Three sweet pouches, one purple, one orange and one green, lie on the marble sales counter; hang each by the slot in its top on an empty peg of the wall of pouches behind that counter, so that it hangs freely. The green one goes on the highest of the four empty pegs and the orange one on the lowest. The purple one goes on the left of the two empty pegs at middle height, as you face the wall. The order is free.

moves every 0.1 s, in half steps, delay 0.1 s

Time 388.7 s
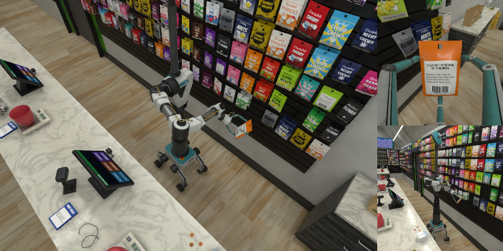C552 R615845518583556493465542416140t500432702i561534702m420546701e502773459

B505503509
hold
hold
hold
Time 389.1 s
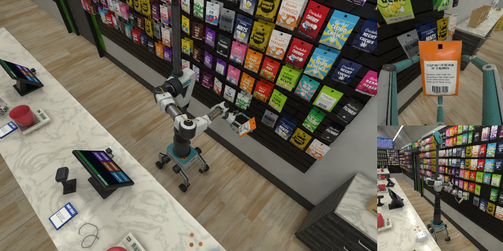C552 R618845521583556495467542415140t500432702i561534702m420546701e505773459

hold
hold
hold
hold
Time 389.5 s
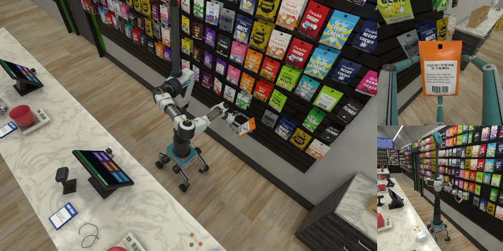C552 R618845520583555495467542415140t500432702i561534702m420546701e506773459

hold
hold
R509504529500488502500
R518510554503474504500
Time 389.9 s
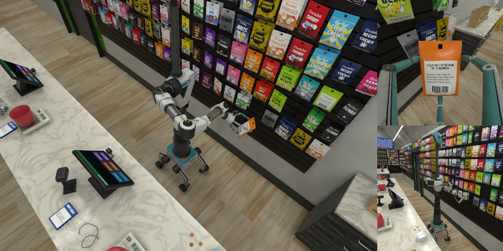C552 R618845521583556496468542415140t500432702i561534702m420546701e506773459

R526518577505458503500e516490511
R529520582506450501500e514486510
R527520581508444497500e517482513
R526518577509444492500e521482516
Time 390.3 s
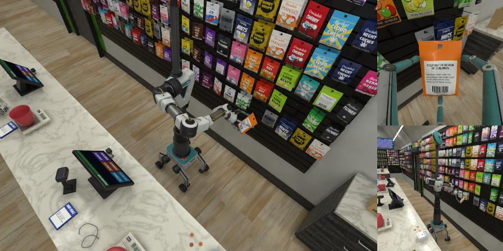C552 R623849536580556519491544411140t500432702i561534702m420547701e510771462

R528518574510444486500e531484523
R528520574511444482500
R530524576512446477500
R530526578512448475500
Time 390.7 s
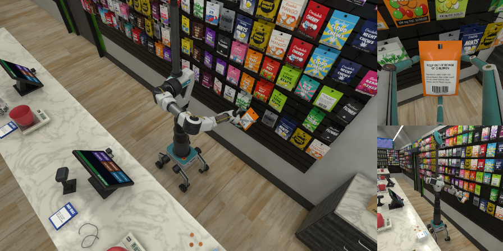C552 R627852550574547548523548416140t500432702i561534702m420547701e516770466

R537530579511454474500
R543530578511460474500e558570542
R541528568509474480500
R536522554506486487500
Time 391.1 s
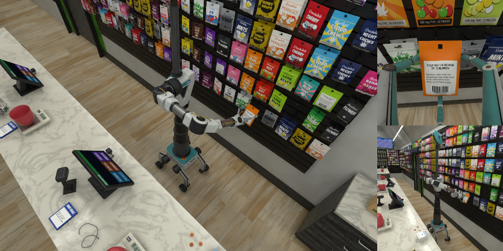C552 R634856563566533567550548428140t500432702i561534702m420547701e526780473

R523512535
hold
hold
hold
